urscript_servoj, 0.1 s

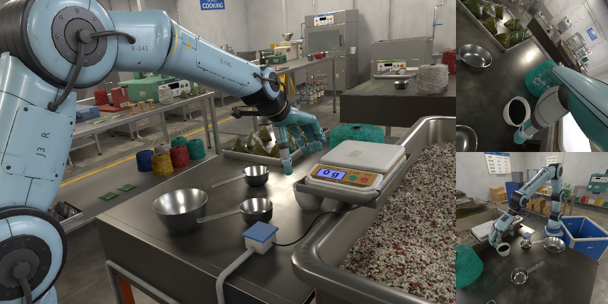R joints -47 9 13 91 -13 26 1, 750 523 140, 19 -6 -98, 61 79 6, 114, tips 18 -13 147, 25 124 148, 5 125 149, -15 125 145, -33 123 122. Camera 532 -310 474, 4 94 -33, 99 -8 -12
servoj([-0.8271, 0.1588, 0.2275, 1.5878, -0.2207, 0.4505, 0.0243])
rq_move(0)
set_thumb([0.018, -0.013, 0.147])
set_index([0.025, 0.124, 0.148])
set_middle([0.005, 0.125, 0.149])
set_ring([-0.015, 0.125, 0.145])
set_little([-0.033, 0.123, 0.122])

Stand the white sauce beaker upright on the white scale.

servoj([-0.8251, 0.1600, 0.2341, 1.5925, -0.2288, 0.4347, 0.0321])
